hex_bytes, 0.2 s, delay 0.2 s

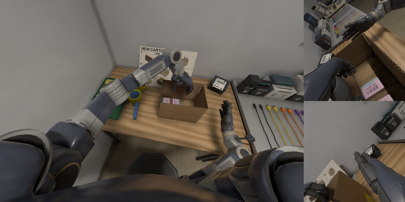R 347 502 284, -64 0 77, 77 0 64, 29, tips 55 104 75, 26 143 96, 5 153 102, -18 145 97, -40 123 85. L 178 485 393, -10 99 -1, -98 -10 15, 62, tips 15 -9 125, 21 -85 126, 4 -86 125, -13 -86 121, -27 -88 109. Base. Head 3 56. Camera 1435, 0 83 56, 100 0 0

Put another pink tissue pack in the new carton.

7FE8047FB800800800B218008008008008008008008008008008008008008008008159967DD8058067725B9800800800800800800800800800800800800800800800800800800800800
